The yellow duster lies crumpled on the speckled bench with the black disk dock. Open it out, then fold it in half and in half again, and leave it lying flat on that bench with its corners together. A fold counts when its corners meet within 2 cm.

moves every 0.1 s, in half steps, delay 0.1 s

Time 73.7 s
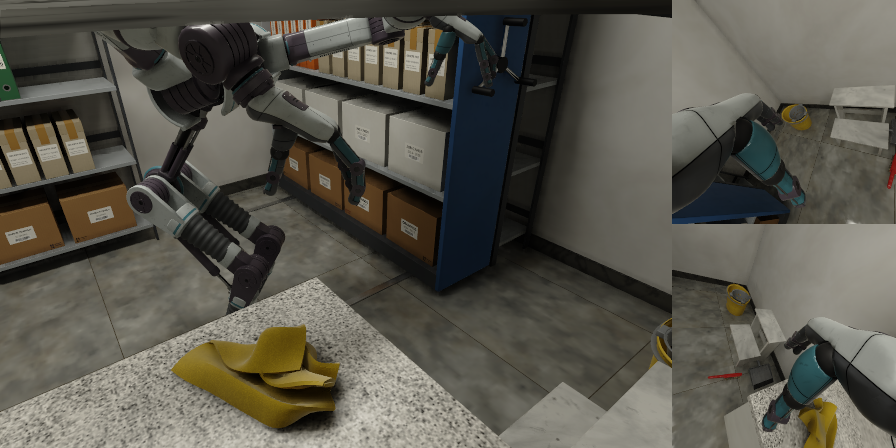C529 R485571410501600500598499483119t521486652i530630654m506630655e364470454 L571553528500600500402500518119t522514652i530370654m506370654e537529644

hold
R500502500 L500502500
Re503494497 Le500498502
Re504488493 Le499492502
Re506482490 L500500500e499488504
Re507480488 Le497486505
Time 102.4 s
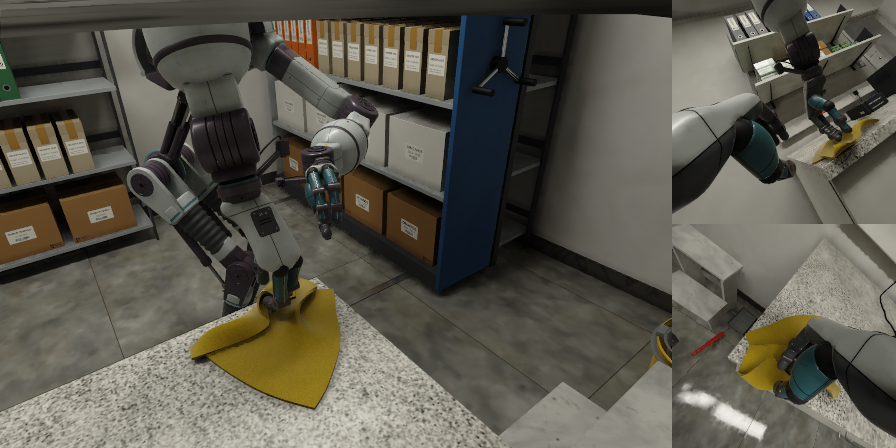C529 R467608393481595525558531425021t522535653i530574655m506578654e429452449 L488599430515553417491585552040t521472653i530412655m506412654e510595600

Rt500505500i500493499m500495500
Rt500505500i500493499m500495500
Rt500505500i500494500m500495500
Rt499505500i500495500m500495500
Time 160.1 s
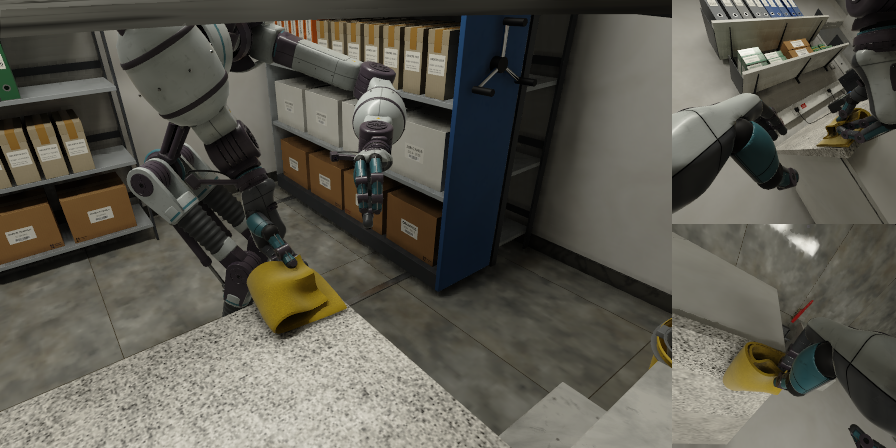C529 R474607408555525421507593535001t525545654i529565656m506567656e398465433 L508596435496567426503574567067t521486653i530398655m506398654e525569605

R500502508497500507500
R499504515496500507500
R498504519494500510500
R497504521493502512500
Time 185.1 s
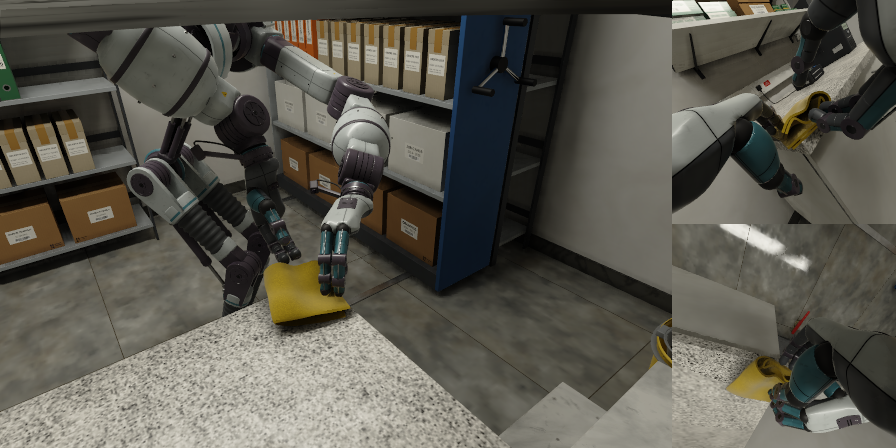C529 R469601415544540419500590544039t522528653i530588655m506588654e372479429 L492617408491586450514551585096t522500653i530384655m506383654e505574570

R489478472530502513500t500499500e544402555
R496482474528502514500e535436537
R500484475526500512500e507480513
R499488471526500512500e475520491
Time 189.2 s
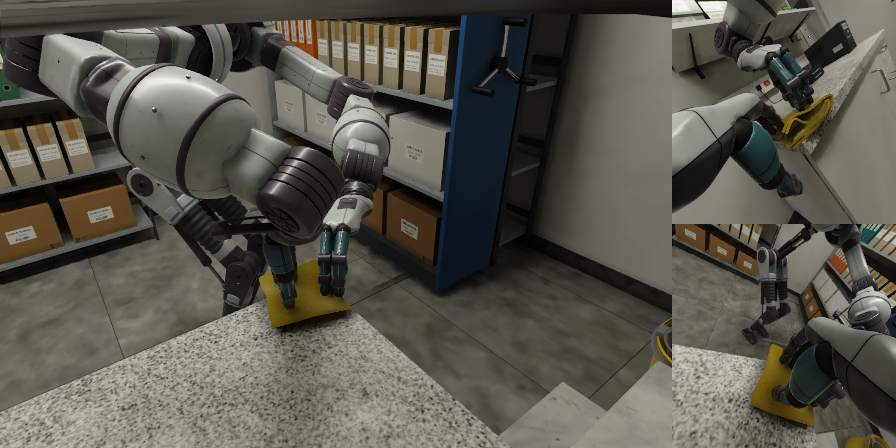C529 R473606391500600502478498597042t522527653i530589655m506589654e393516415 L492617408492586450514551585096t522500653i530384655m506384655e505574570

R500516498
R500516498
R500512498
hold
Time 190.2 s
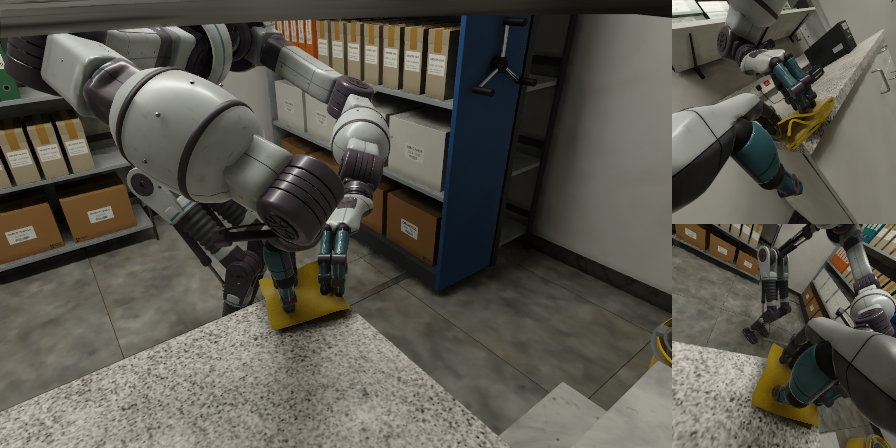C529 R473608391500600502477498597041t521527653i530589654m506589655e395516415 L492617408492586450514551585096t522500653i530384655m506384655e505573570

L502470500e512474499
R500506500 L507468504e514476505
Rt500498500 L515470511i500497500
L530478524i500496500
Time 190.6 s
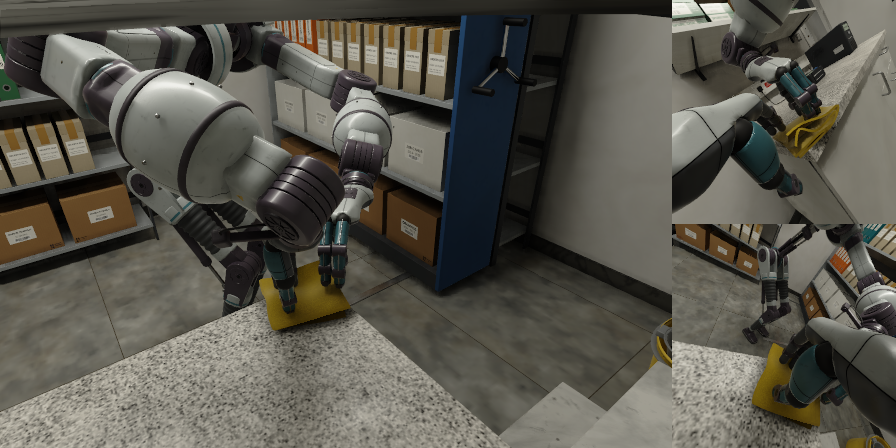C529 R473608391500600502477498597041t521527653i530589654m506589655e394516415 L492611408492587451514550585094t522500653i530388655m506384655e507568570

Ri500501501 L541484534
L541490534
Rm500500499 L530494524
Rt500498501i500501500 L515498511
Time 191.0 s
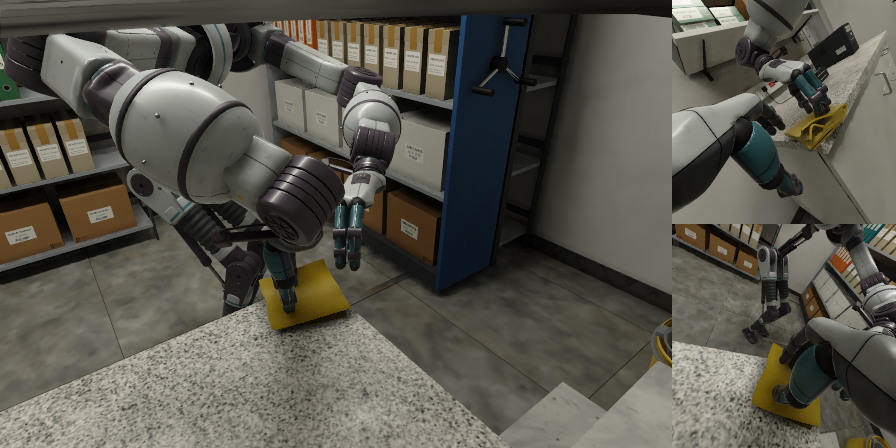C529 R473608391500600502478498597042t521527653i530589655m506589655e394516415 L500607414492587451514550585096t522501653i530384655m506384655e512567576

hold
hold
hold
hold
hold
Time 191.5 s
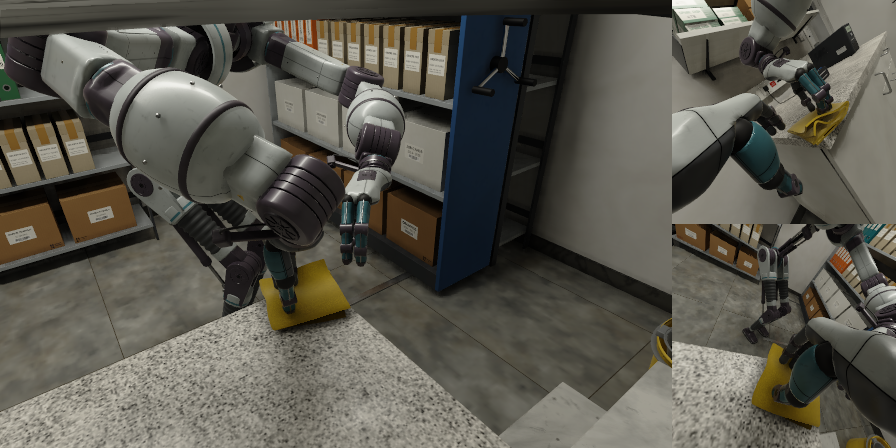C529 R473608391500600502477498597042t521527653i530589655m506589655e395516415 L502607416492587451514550585096t522501653i530384655m506384655e513568578

Rm500500501
hold
Ri500502500
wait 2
R499508488i500501500
R498506476
R498506466t500497500
R497506460
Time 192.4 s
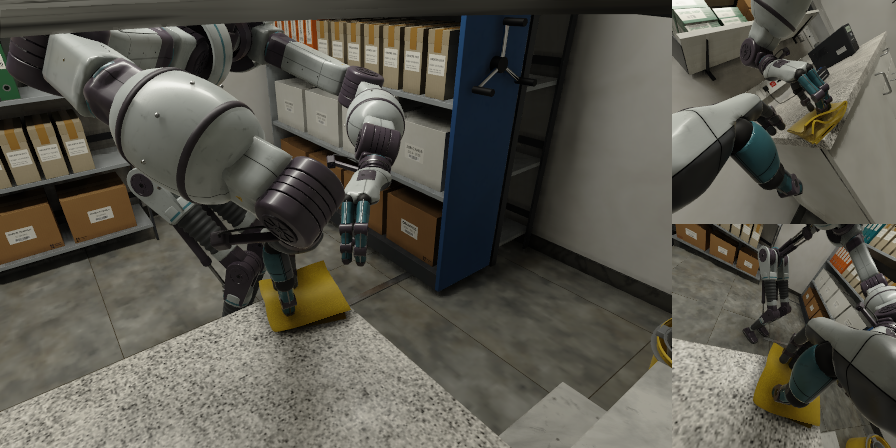C529 R473608389500600502478498597042t521527653i530590655m506590655e396516415 L502607416492587451514550585096t522501653i530384655m506384655e513568578

R496506456
R497506453
R498506455m501499499
R498506455i500499500
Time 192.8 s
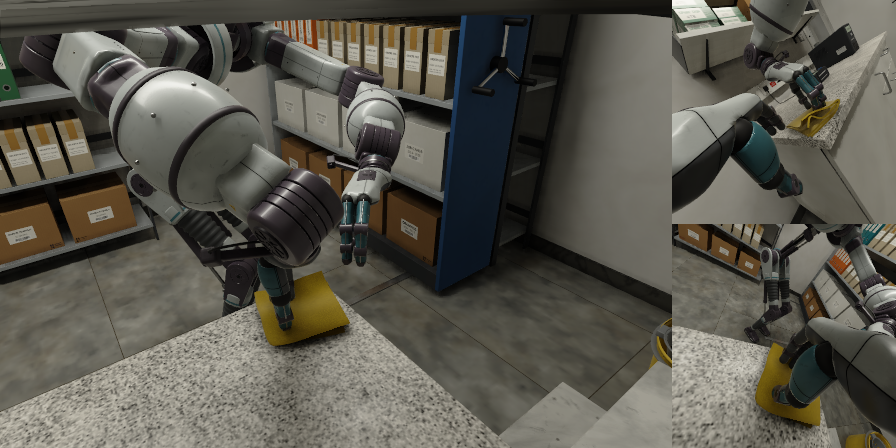C529 R472608380500600503478497597043t521526653i530590655m506590655e403514415 L502607416492587451514550585096t522501653i530384655m506384655e513568578

R498506455m500498499
R498504455 L500502498
R498504466e533500502
R499502478i500499499m500499500e517498504
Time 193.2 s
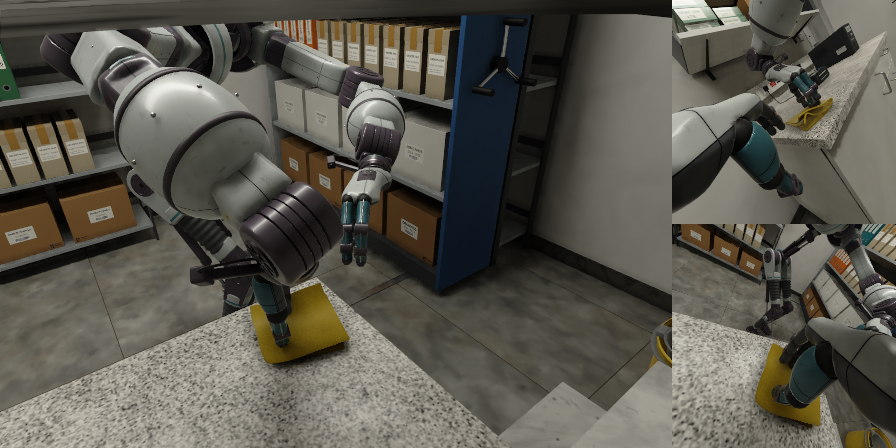C529 R472608371500600503478497597043t521526653i530590655m506589654e410514416 L502607416492587451514550585096t522501653i530384655m506384655e513568578

R499490488e505492503
R499478494i500499500
R500468498t501500500i500501501
R500466500t501505499i500499500
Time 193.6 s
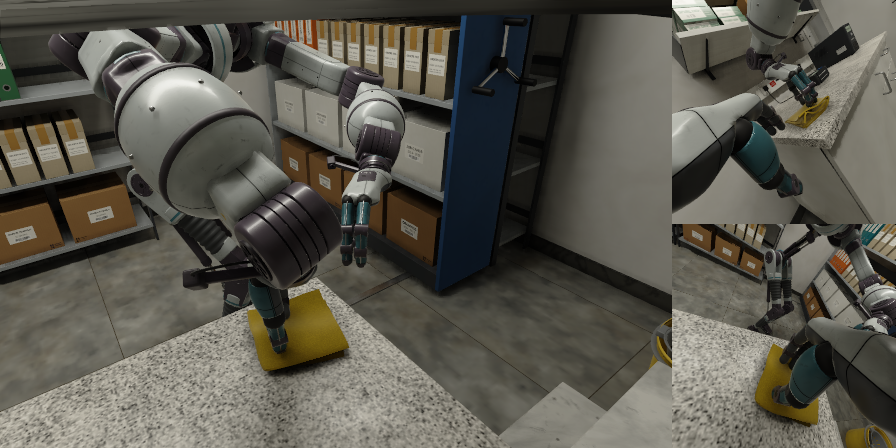C529 R472606368500600502478498597043t521525653i530589654m506588654e413513416 L502607416492587451514550586096t522501653i530384655m506384655e513568578

R500468502t500502500i500499500m500501500
R500476502i500499500
R500488500
R500496498i500501500
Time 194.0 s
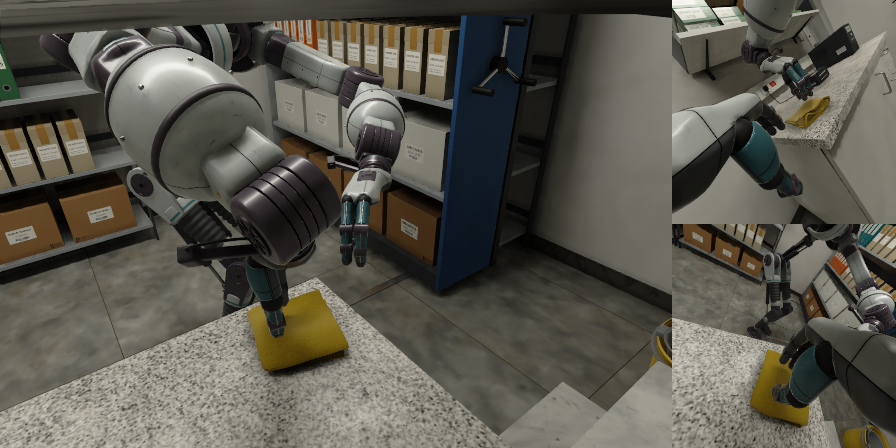C529 R471599369500600502478498597041t522527653i530589654m506589654e410511416 L502607416492587451514550585096t522501653i530384655m506384655e513568578

hold
hold
hold
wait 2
R500498502
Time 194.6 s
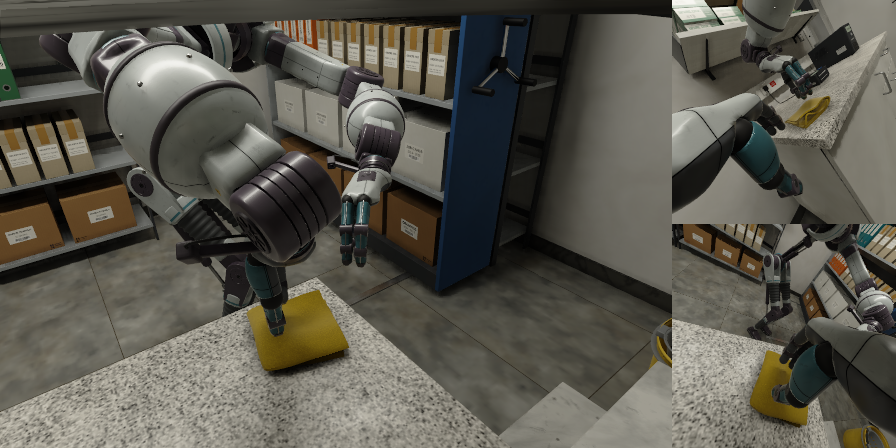C529 R471599368500600502478498597042t522527653i530589654m506589654e410511416 L502607416492587451514550585096t522501653i530384655m506384655e513568578

hold
hold
hold
R510502514
R521504530
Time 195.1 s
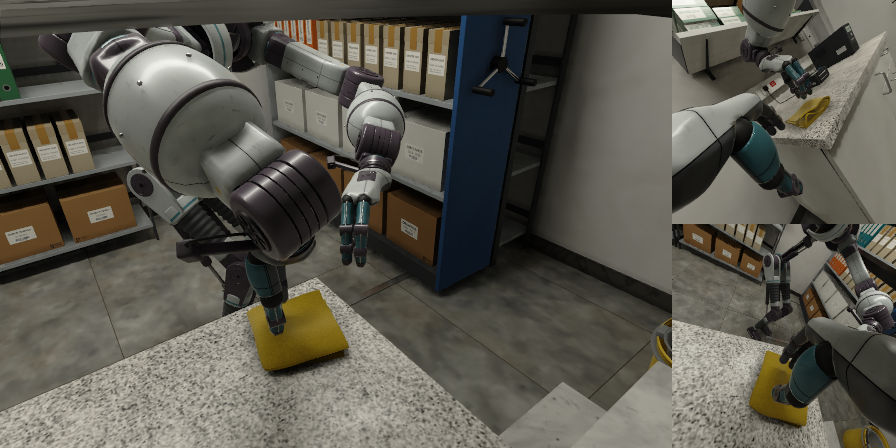C529 R471599369500600502478498597042t522527653i530589654m506589654e410511416 L502607416492587451514550585096t522501653i530384655m506384655e513568578

R529506543
R529508543
R519518528
R511526512e513500501
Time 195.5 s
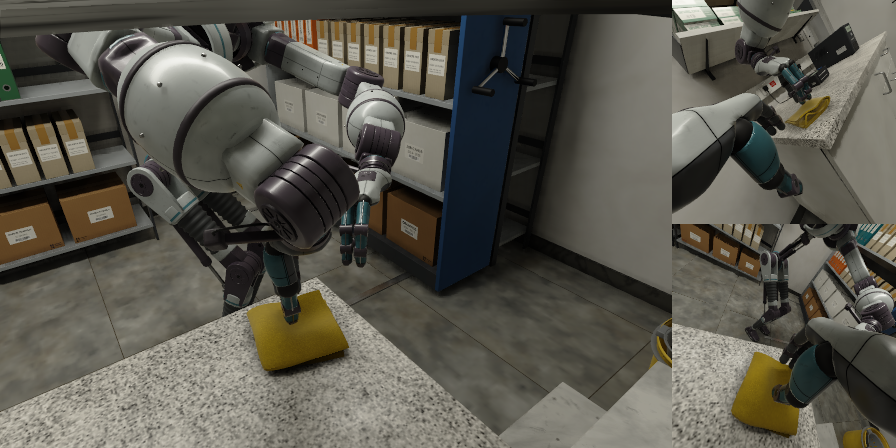C529 R476600376499600502478498597042t522527653i530590654m506589654e409510416 L502607416492587451514550585096t522501653i530384655m506384655e513568578

R503528503
R502522500
R500520502
R502516501
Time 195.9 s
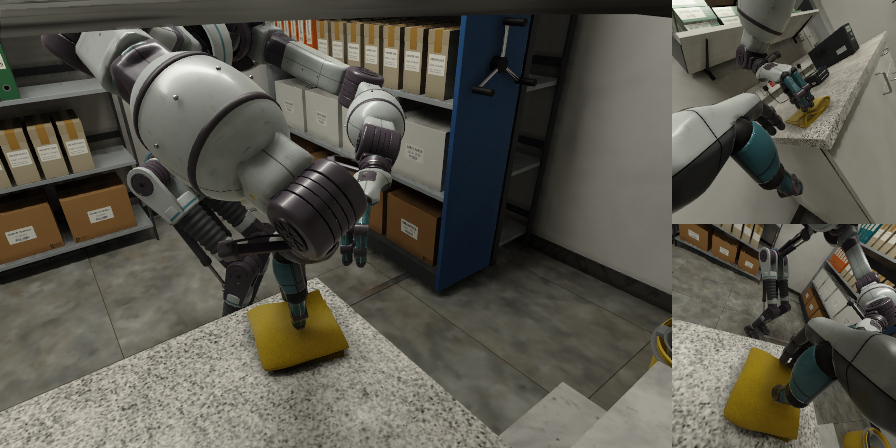C529 R478605378499600502478498597042t522527653i530590654m506589654e411511416 L502607416492587451514550586096t522501653i530384655m506384655e513568578

R502516501
R502512500
R502508500
Rm500500501
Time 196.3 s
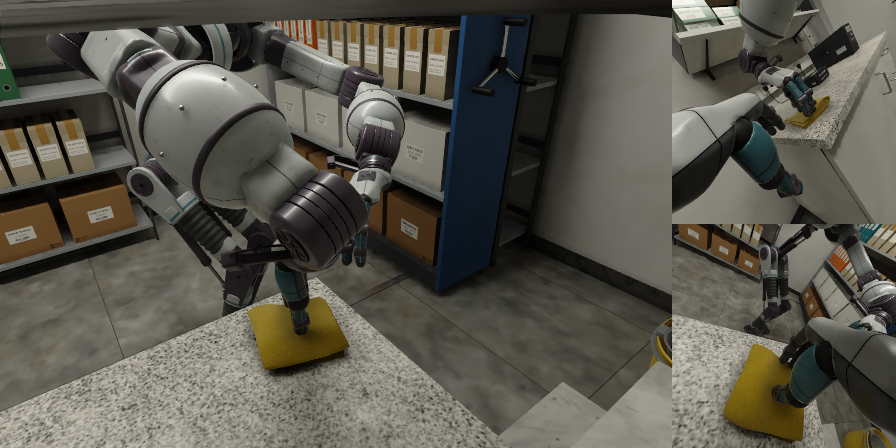C529 R478608378499600502478498597042t522527653i530590654m506589654e412512416 L502607416492587451514550586096t522501653i530384655m506384655e513568578

Rt499499500
hold
R500502500i500499500
R500496500m499501500
R500490500
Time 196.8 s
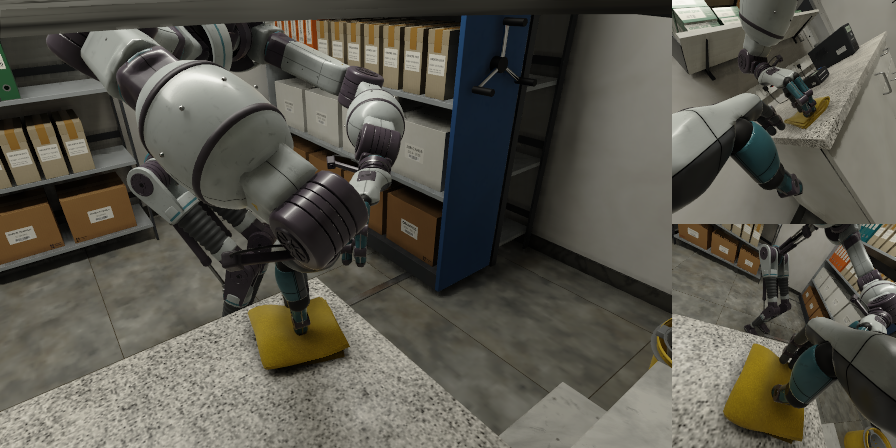C529 R479608378500600502478498597042t522527653i530589654m506589655e412512416 L502607416492587451514550585096t522501653i530384655m506384655e513568578

R500482500
R500474498t499499500
R495466495
R489462490t500501500m501500500
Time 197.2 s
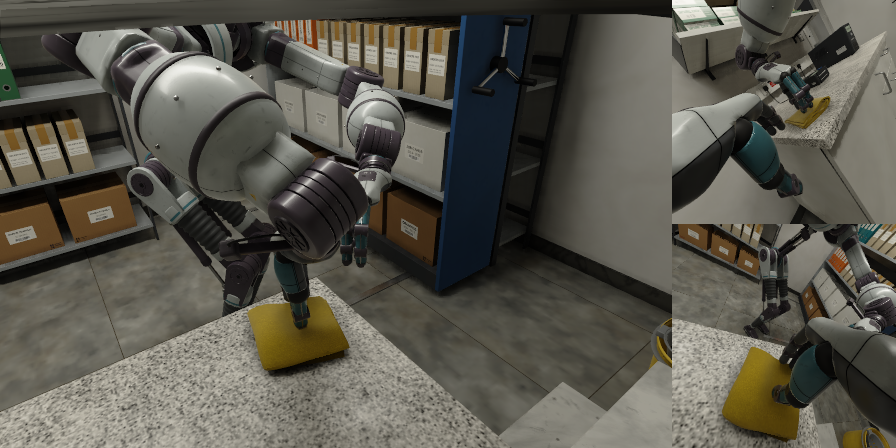C529 R478604378500600502478498597043t521526653i530589654m505590655e411511416 L502607416492587451514550585096t522501653i530384655m506384655e513568578

R487464489t500501500e486490501
R488470491e492486502
R495482495e496492501
hold
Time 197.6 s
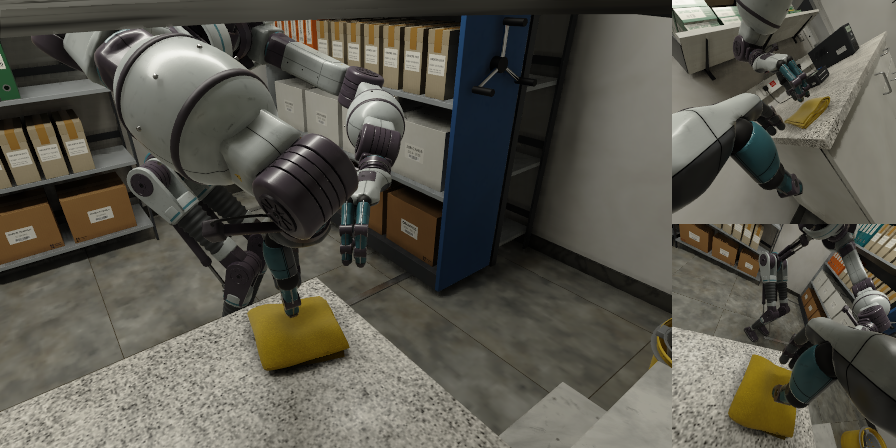C529 R476597376500600502478498597042t521527653i530589654m506590655e408509416 L502607416492587451514550585096t522501653i530384655m506384655e513568578

R500500500
hold
R500500498t500502500i500499500m500498500
R494502491t500505500i500496500m500494500
R489502480t500508500i500492500m500491500
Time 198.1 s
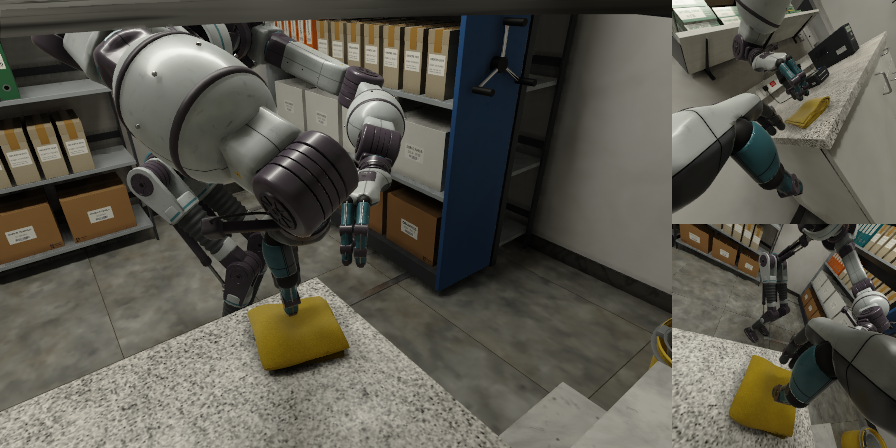C529 R476596376500600502478498597041t521527653i530588654m506589655e408509416 L502607416492587451514550586096t522501653i530384655m506384655e513568578

R482504469t500510500i500490500m500495500
R481506463t500504500i500496500m500494500
R479508464t500503500i500496500m500495500
R482508467t500502499m500498499
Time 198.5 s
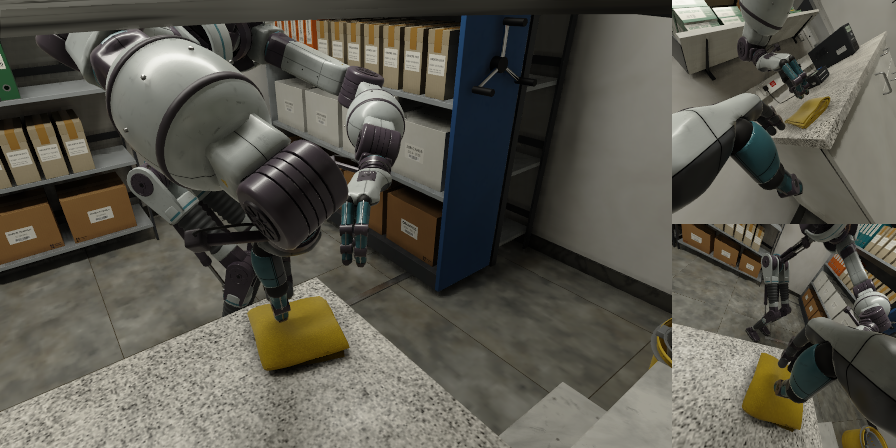C529 R473597370500600502478498597023t521537653i530579654m506581655e409510416 L502607416492587451514550586096t522501653i530384655m506384655e513568578

R489514478t501509498i500493499m500498499
R495520489t500499500i501500500m499500500
R497524497t500503499i500498499m500498500
R498522499t499497501i500502500m500500501
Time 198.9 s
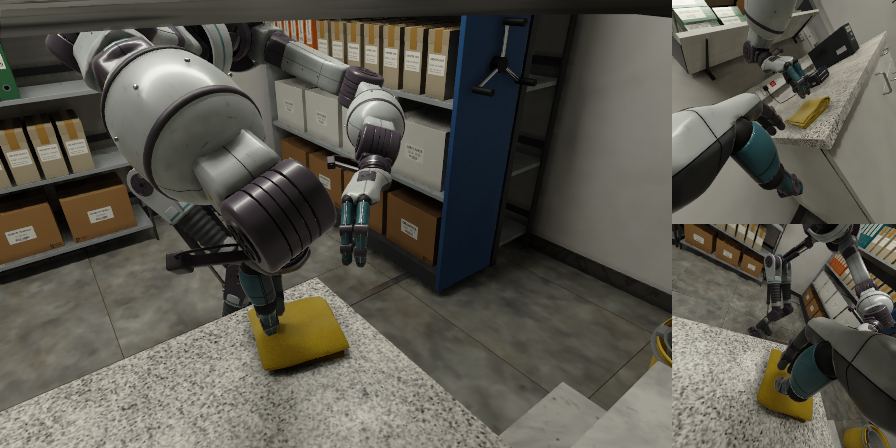C529 R470600365500600502478498597014t522542652i530575654m506578654e412512416 L502607416492587451514550586096t522501653i530384655m506384655e513568578

R498520499i500501501
R498520499i500502501
R498520500
R498520500
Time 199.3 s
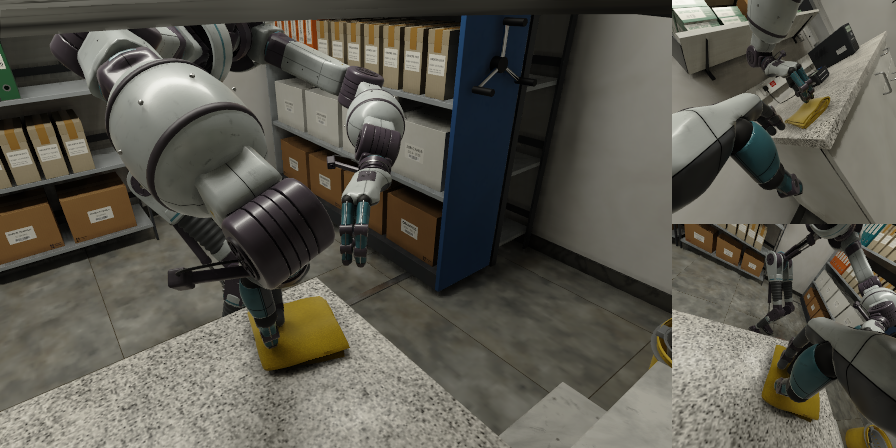C529 R470605365500600502478498597018t521539653i530577655m506578655e413514416 L502607416492587451514550586096t522501653i530384655m506384655e513568578

R498518499
R498514499
Rm500500499
hold
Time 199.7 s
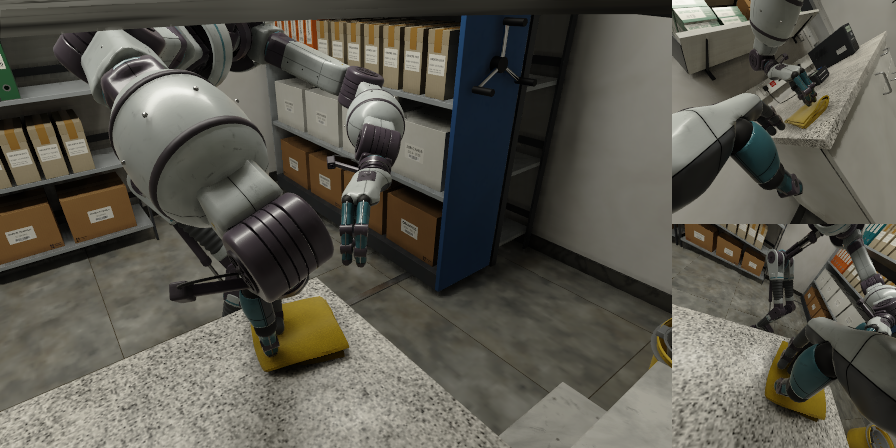C529 R469608365500600502478498597018t521539653i530577655m506578655e414515416 L502607416492587451514550586096t522501653i530384655m506384655e513568578

hold
Rt501500500
Rm500499500
R500496500
R500490500m500499501
R500484500
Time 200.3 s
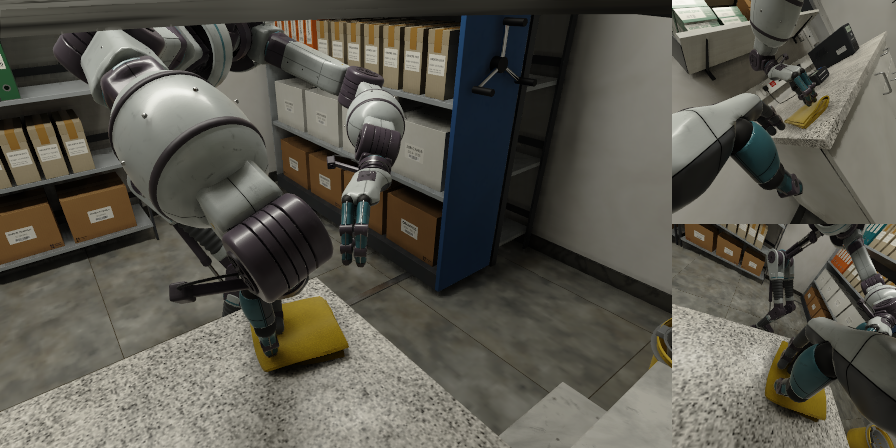C529 R469608365500600502478498597018t521539653i530577655m506577654e414515416 L502607416492587451514550585096t522501653i530384655m506384655e513568578

R500480500
R500476500
R499472502
R497462507
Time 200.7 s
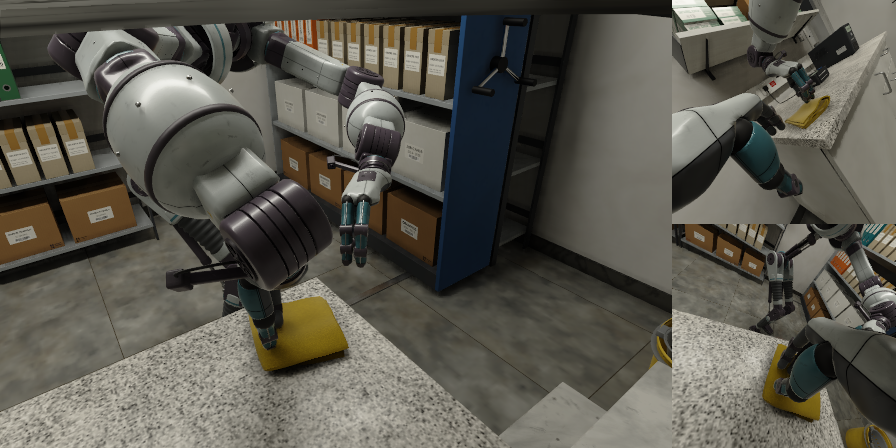C529 R469603365500600502478498597018t522539653i530577655m506577655e411514416 L502607416492587451514550585096t522501653i530384655m506384655e513568578

R495456512m500501500
R493460514
R492470510
R497484505
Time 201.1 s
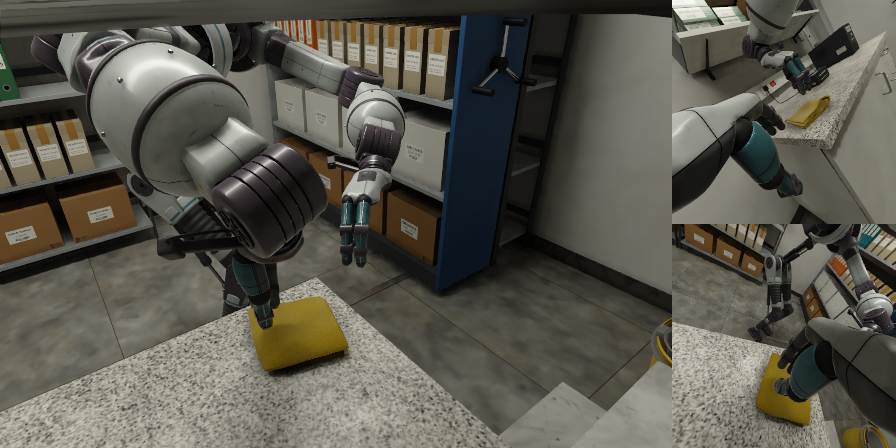C529 R468595367500600502478498597018t522539653i530577655m506577655e405512416 L502607416492587451514550585096t522501653i530384655m506384655e513568578

R500496502
hold
hold
hold
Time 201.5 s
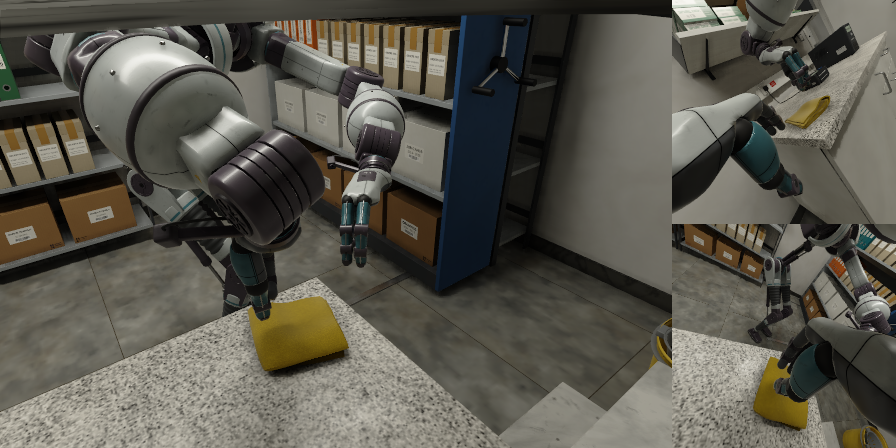C529 R468593367500600502478498597018t522539653i530577655m506578655e404512416 L502607416492587451514550586096t522501653i530384655m506384655e513568578

Re507490503
Re513482503
Re514478505
R498496500t500498500i500502500m500502500e509480504 L502498501t500502500i500497500m500497500
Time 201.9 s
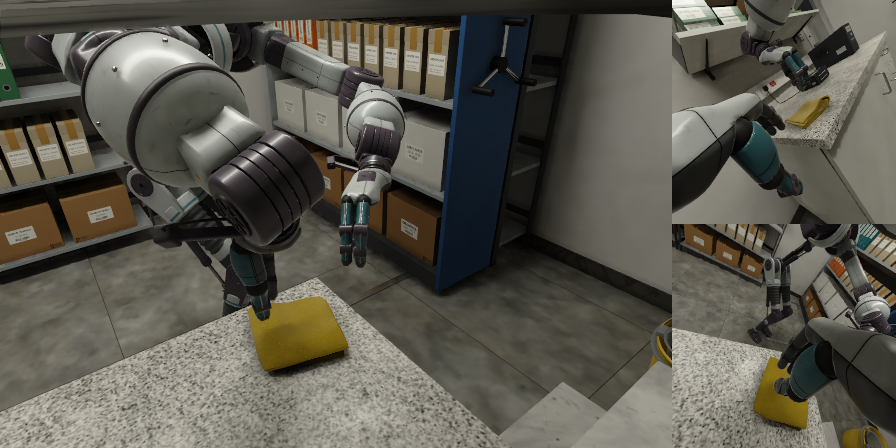C529 R468593367500600502478498597018t522539653i530577655m506578655e405510416 L502607416492587451514550586096t522501653i530384655m506384655e513568578

R488492503500502500500t500494500i500506500m500505500e490486502 L502496510t500506500i500493500m500493500
R481484507500506500500t500491500i500509500m500508500e465494500 L507492519498502500500t500509500i500493500m500490500
R474480512500508500500t500490500i500510500m500510500e455490500 L508488527t500510499i500494500m500490500
R471478515500510500500t500489500i500511500m500511500e456478504 L507488531498504500500t500507499i500493499m500492500
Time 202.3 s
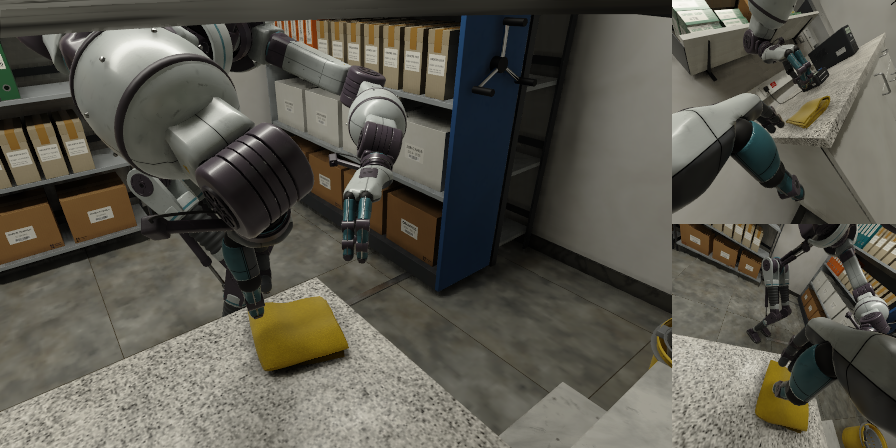C529 R465591368500600502480498598032t522532653i530584655m506584655e403507416 L503606418491586450515551585112t522509653i530377655m506376655e514568580

R468476514500510500500t500489500i500511500m500511500e461468507 L510486533498504500500
R466474514500510502500t500489500i500511500m500511500e461466509 L510488535499504502500
R466472514500510502500t500489500i500510500m500511500e460466512 L513484536498504500500i500498499
R465470517500512500500t500489500i500510500m500511500e460464512 L513486536498504500500
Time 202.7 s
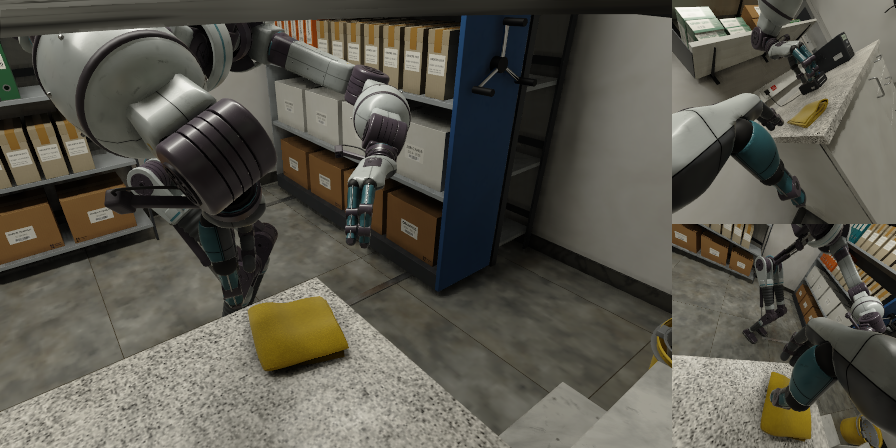C529 R458586371500600501488499599060t521518653i530599655m506599655e393501418 L505603425490586449517552584119t522513652i530373654m506370655e518568587

R459468518502512500500t500489500i500511500m500511500e459458516 L514484540498504500500
R450460522502516500500t500489500i500511500m500510500e454442523 L516480552499506502500
R440454526500518502500t500489500i500511500m500510500e450430530 L519474561499508502500e522498558
R437448527500520502500t500489500i500510500m500511500e447428537 L522472567497508503500e529482563
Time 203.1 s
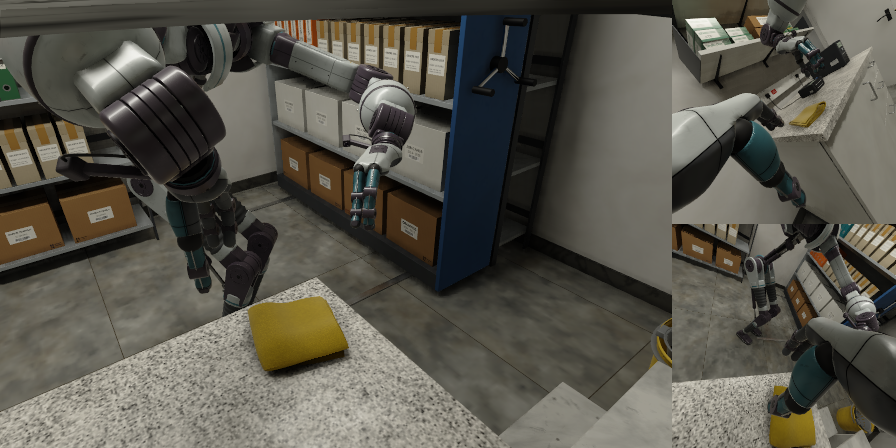C529 R449579375500600501498499600088t521504653i530613655m506612655e384491422 L508599435488585448520553582119t522514652i530375655m506370655e521569596

R437448527502520500500t500489500i500510500m500511500 L522472567496506501500e527482563
R438452525502518500500t500489499i500509499m500511499e432462535 L521476561498506500500e518500559
R445460521502516500500t500492498i500508498m500509499e424486526 L517478554499506502500e510512549
R461472516502512501500t500495499i500505499e441498518 L511486538499506502500e504510536
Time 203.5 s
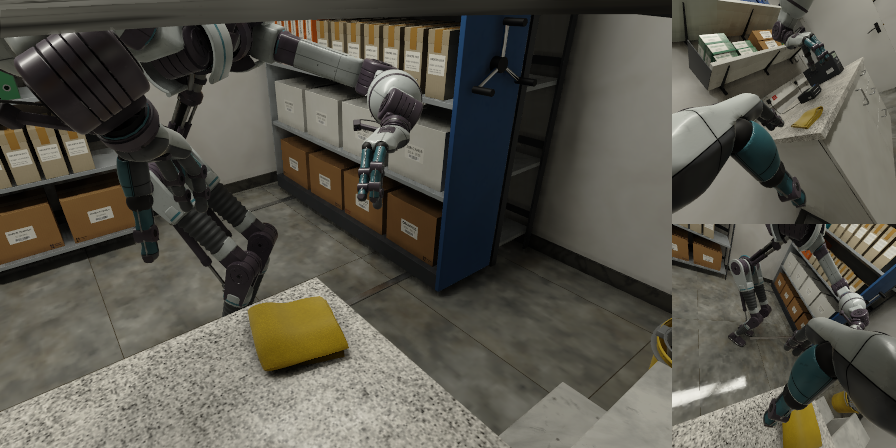C529 R435568381501600501512499599116t521489653i530626654m506627655e371478430 L512593449486583447523555580119t522514652i530375655m506370655e527567609

R476482510502508501500e465502510 L507490523e503508522
R491492504e485502506 L505498511
Re496502501
hold
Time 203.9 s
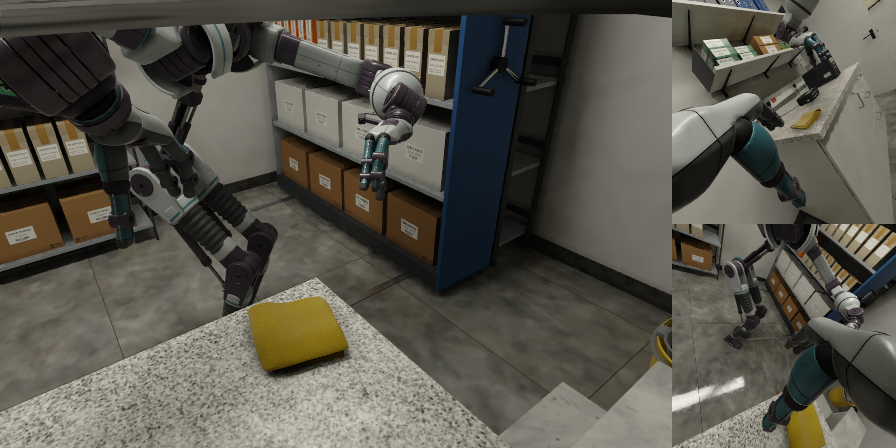C529 R431565383501600502517498598119t521486652i530630654m506630654e361478433 L513591453484583446524556579119t522514652i530375655m506370655e527569615

hold
hold
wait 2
L500498500
R500500500
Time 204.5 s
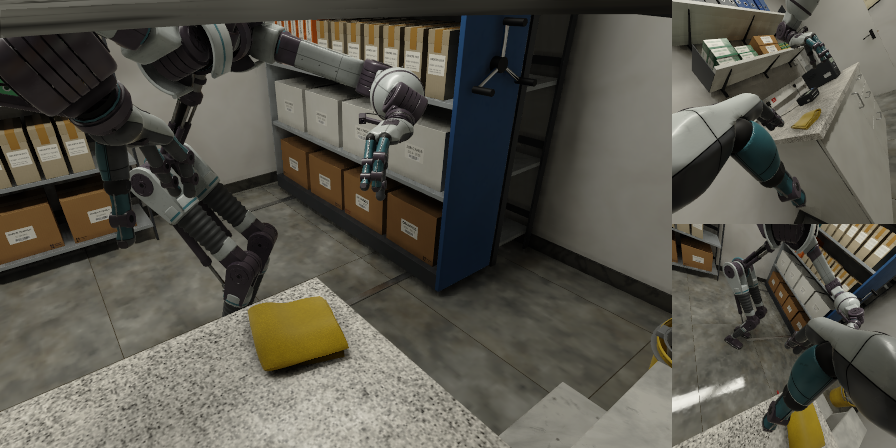C529 R431565383500600502517498598119t521486652i530630654m506630654e362478433 L514591453484583446524556579119t522514652i530375655m506370655e527569615

hold
hold
hold
hold
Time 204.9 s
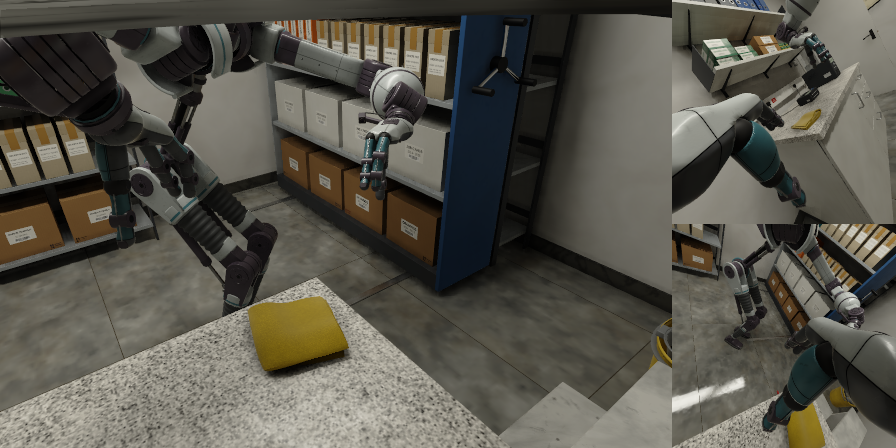C529 R431565383500600502517498598119t521486652i530630654m506630654e362478433 L513591453484583446524556579119t522514652i530375655m506370655e527568615

hold
hold
hold
hold
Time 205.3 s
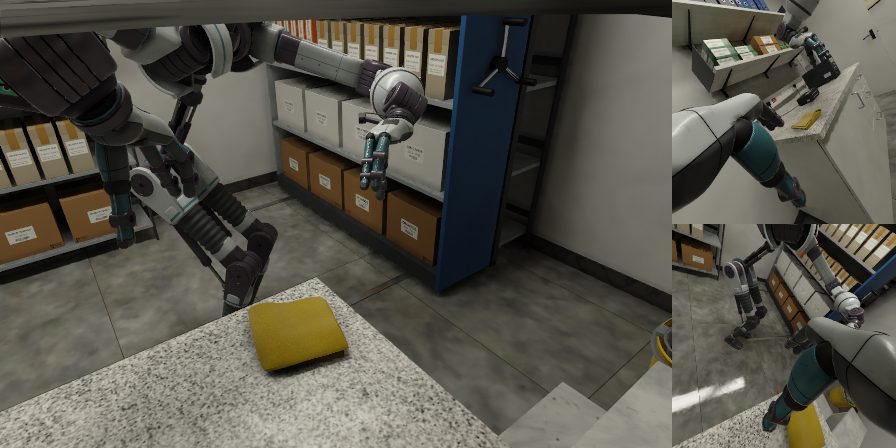C529 R431565383500600502517498598119t521486652i530630654m506630654e362478433 L513591453484583446524556579119t522514652i530375655m506370655e527568615

hold
hold
hold
hold
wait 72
done
